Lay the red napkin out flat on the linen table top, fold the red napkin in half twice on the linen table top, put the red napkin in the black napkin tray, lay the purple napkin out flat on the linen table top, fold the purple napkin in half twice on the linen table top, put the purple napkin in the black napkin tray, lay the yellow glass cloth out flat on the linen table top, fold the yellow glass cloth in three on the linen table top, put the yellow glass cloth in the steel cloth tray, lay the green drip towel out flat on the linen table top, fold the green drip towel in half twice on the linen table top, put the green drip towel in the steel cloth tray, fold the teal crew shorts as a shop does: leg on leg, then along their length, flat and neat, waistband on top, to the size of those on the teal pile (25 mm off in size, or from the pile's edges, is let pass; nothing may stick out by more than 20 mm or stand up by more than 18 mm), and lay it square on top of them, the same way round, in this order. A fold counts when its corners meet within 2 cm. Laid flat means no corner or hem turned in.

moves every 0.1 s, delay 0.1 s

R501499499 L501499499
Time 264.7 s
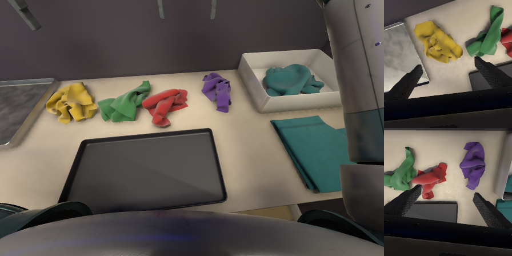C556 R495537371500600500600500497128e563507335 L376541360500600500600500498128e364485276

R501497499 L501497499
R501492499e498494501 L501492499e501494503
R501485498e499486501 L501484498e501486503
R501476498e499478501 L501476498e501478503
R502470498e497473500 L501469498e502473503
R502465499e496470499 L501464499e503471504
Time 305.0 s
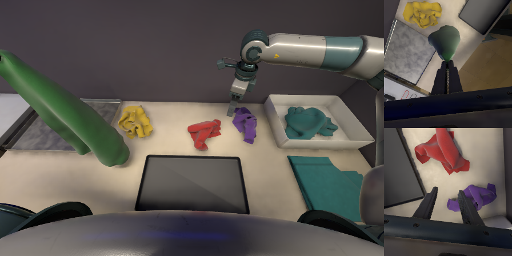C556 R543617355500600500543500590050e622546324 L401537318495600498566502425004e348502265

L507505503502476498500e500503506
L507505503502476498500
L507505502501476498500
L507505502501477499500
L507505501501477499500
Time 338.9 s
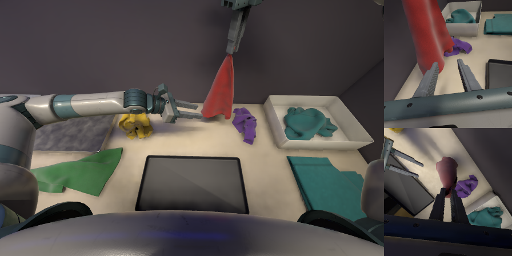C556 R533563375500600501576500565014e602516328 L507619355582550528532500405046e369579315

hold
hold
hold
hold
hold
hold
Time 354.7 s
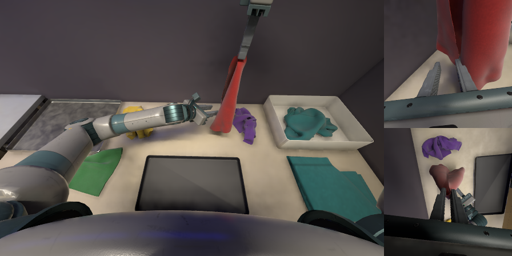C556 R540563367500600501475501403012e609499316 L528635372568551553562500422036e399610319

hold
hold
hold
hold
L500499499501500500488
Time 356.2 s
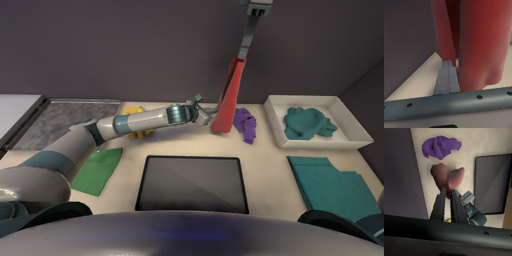C556 R540563367500600501475501403012e609499316 L530636372567551554562500422000e402611319

hold
hold
hold
hold
L493496495500500500514
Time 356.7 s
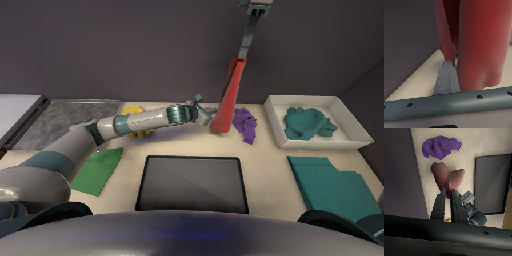C556 R540563367500600501475501403012e609499316 L530636372567551554562500422000e402611319

L485493491500500499520
L477490486502501497500
L472489483504503494517
L473490483507505490500e460505472
L477491485509506488508
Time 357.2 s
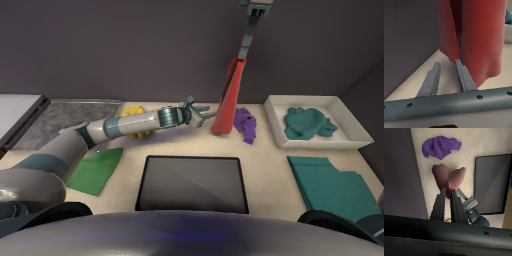C556 R540563367499600501475501403012e609499316 L523633368570547554561500421037e394611316

L485493488508505488500
L492495491507504490500
L497497494
hold
L500498499501501499500
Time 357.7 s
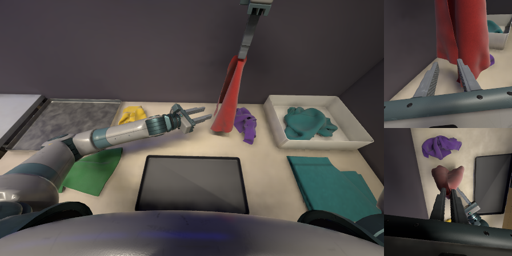C556 R540563367500600501475501403012e609499316 L518631364579531553556500417045e384615305

L500499499
hold
hold
hold
hold
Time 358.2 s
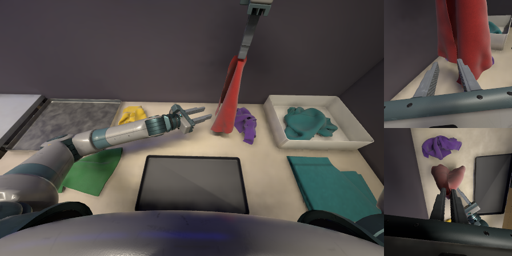C556 R540563367500600501475501403012e609499316 L518631364579531553555500417045e383615304

hold
hold
hold
hold
hold
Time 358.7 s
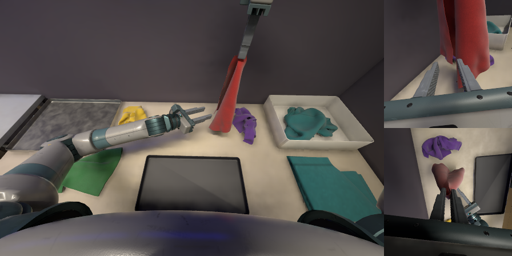C556 R540563367500600501475501403012e609499316 L518631364579531553555500417045e383615304

hold
hold
hold
R499498499 L490497496499501503500
R498498499499499500500 L478495493497503507500
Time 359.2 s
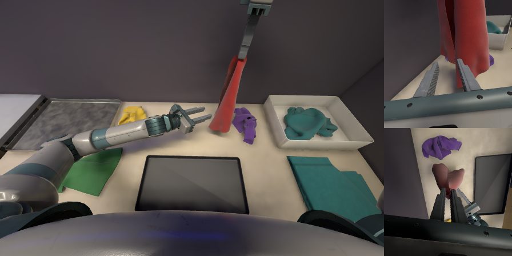C556 R540563367500600501475501403012e609499316 L518631364579531553555500417045e383615304

R494497498 L461491488494505512500
R490497498500498500500 L449489484491507516500
R486497499500498500500 L441487483490508519500
R483497499500497500500 L438487483489508520500e458403509
R480498499 L437486486489508521500
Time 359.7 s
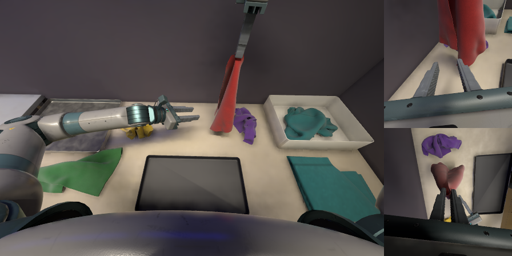C556 R537562367500600500477500403012e607499317 L500627359575550543549502413045e369594308

R477498499500497500500 L437486489488508521500
R472499500500497500500 L436485492489509521500
R466498500500497500500 L436483494491509522500
R456499500500497500500 L434481496492510522500
R447499500500497500500e453496515 L433479498493510522500
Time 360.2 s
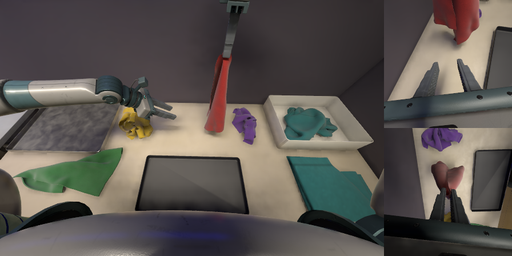C556 R526562368500600499481499402012e599498321 L474622356560575527538502408045e356560306

R439499500501497500500 L433478498493510521500
R436499500501497500500 L434478499493510521500
R438499500501497501500 L436479500493509522500
R444500501500497501500 L439481501493509523500e501475500
R457500501500497501500 L444486503493509523500
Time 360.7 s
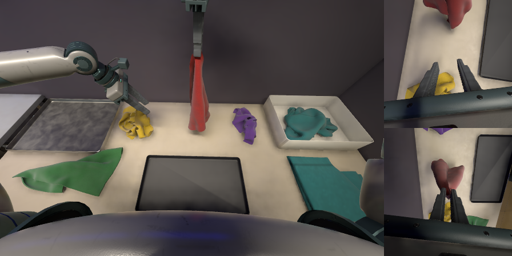C556 R501562368501600499485500401012e578496327 L447614356538592512525503403045e352546300

R471504500500497501500 L450490504493509522500
R487522499 L458494506495506519500
R501542499 L467496508497503516500
R514556498501498502500 L483499510498501513500
R524559498501497504500e531529509 L498501509498501510500
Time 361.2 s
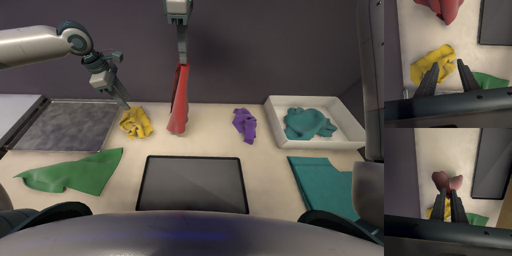C556 R492571369500600499488499401012e568500331 L428611359514599503516501401045e354540302

R534555497501497505500 L515503508499500507500e523492526
R542550496500497506500 L528503506500500505500
R548544496500496506500 L537504505500500504500
R552541495500496506500 L542507504500500504500
R553540496500496506500 L545508505499500504500
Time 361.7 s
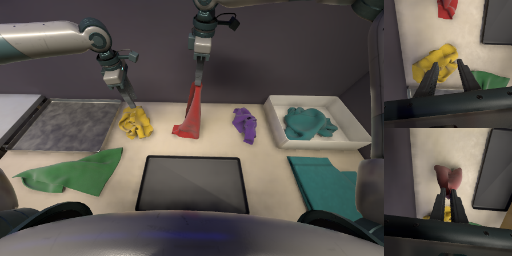C556 R507592368493600500493500400012e586511332 L436613362505600501515500401045e362537311

R554539496500497506500 L546508505500500504500
R553540496500498506500 L545508505e540499532
R552541496500498507500 L543510504
R551541496500499508500e552534479 L542511504
R550541497500500508500 L542511504500500500500
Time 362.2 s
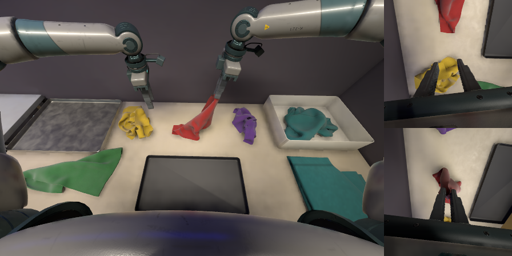C556 R528609367484599500497499400012e610524327 L453617365500600501515501401045e377536325

R550541497501500508500 L542512504
R550542497501500508500 L542513505
R551541497501500508500 L543514505
R550539497501500508500 L542514504e540508520
R543533497501500507500 L537512504
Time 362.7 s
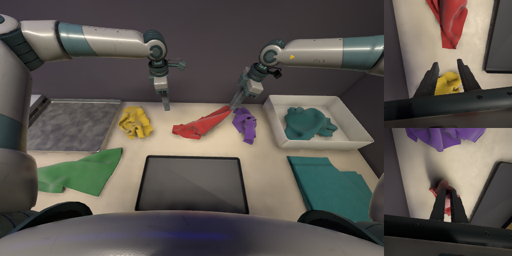C556 R548626367472596500497499400012e630539316 L471622367500600500515500401045e391539334

R534525497500500505500 L529510502
R520515498500500503500 L517506501
hold
hold
hold
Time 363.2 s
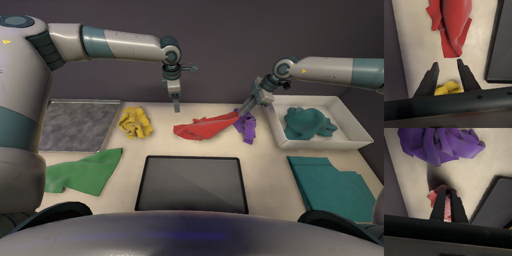C556 R559635366466594500498499400012e639547307 L480626368500600500515500401045e401541339

hold
hold
R500499499 L501500500500500500506
L509503502
L520507505500500500512
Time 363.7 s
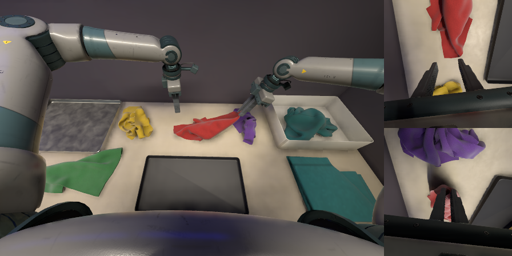C556 R560635366466594500497499400012e639547307 L480626368500600500515500401051e401541339

L535513509
L548518512500501500512
L557522514
L558522514500500500506
L550519511
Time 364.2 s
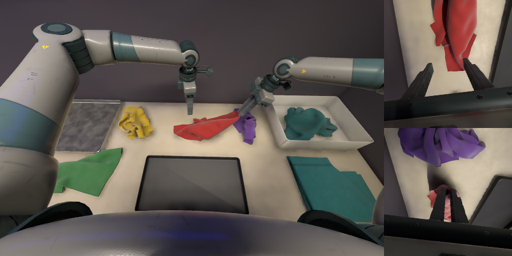C556 R560636366466594500497499400012e639547307 L497633373500600499515499401080e416546344

L539515508501500499500
L523509505
hold
hold
L500499499
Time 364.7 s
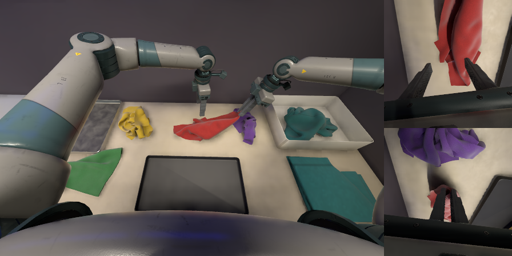C556 R559635366466594500497499400012e639547307 L510638377500600500515500401080e432552346

hold
hold
hold
L498500500500496500503
L496501502500492500496
L494503504500486500500
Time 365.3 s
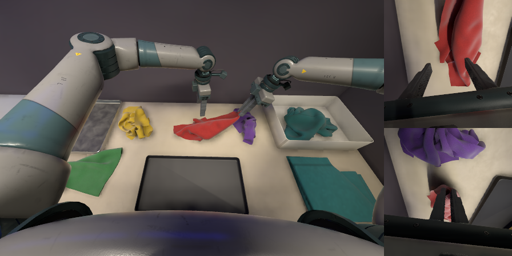C556 R559635366466594500497499400012e639547307 L510638377500600500517500401083e432552346

L493505505500482500497
L493506506500479500500
L493508506500478500497
L493509506501478500500
L493511505501478500500
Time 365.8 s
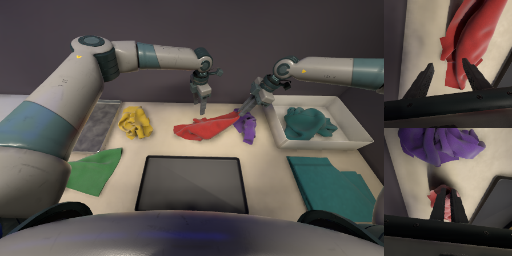C556 R559635366466594500497499400012e639547307 L507641379500600500542500409070e431554346

L493512505500478500500e502507500
L494513504500478500495
L495514504500478500500
L496515503500478500497
L496516502500478500500
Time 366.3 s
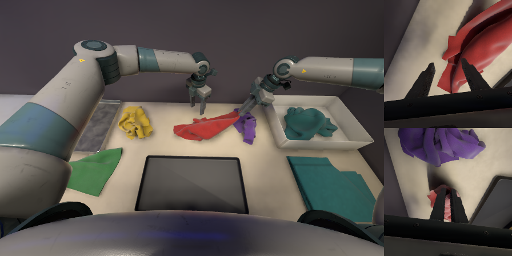C556 R559635366466594500497499400012e639547307 L505646382500600500568500427062e431557346

L496516502500478500500
L497517502501478500500
L497518501501478500496
L498519501501480500500
L498520500500483500500e506513499
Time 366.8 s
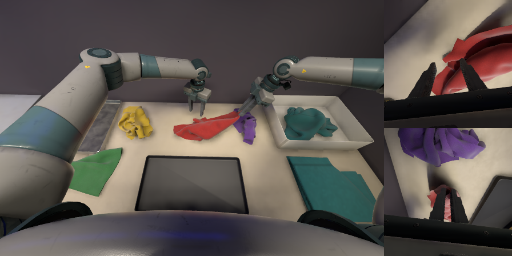C556 R559635366466594500497499400012e639547307 L504654383500600500588500452058e431562346

L499523500500489500500
L499524499
L500526498
L500526499
L501522499
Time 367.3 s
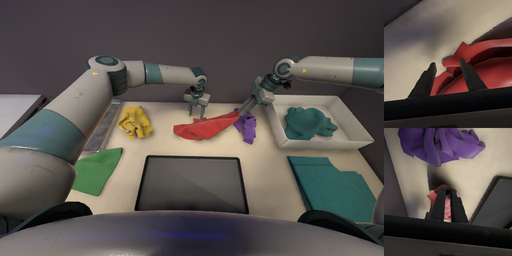C556 R559635366466594500497499400012e639547307 L504664383499600500593501464058e433567345

L500517499
L500510499
hold
hold
hold
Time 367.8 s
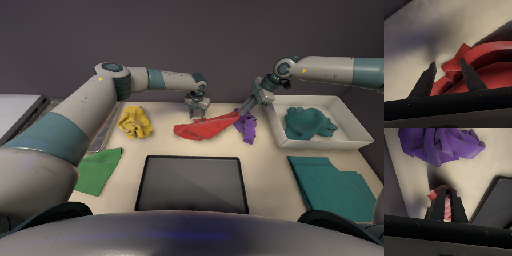C556 R559635366466594500497499400012e639547307 L505669383499600500593501463058e435572344

hold
L499499499500500499490
hold
hold
hold
L499499498500500500490
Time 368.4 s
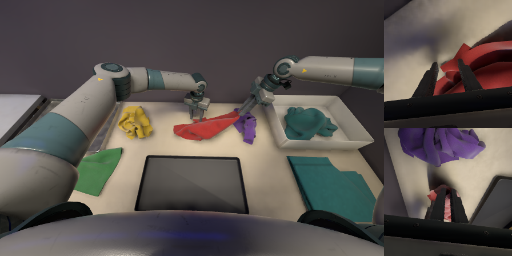C556 R559635366466594500497499400012e639547307 L505669383500600500593500463048e434572344

hold
L499499499500500500491
hold
L499499499
hold
L499499499501500500490
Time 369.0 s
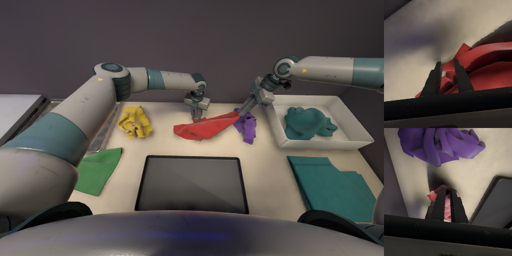C556 R559635366466594500497499400012e639547307 L505669383500600500593500463029e434572344

hold
hold
hold
L499499499500500500491
hold
